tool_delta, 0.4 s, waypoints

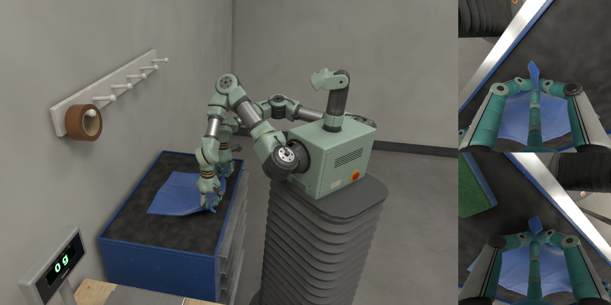R -19 858 1247, 0 100 0, 3 0 -100, 5, tips 0 -11 144, 10 5 143, -8 5 143. L -71 856 1027, 1 100 0, -44 0 -90, 6, tips 0 13 144, 9 -5 143, -9 -5 144. Camera 918, 1 51 86, 100 -1 0

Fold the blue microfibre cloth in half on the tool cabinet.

R501501495500499499495t500509495i487493492m513493492 L502499495500502500494t500488494i486507492m515508491
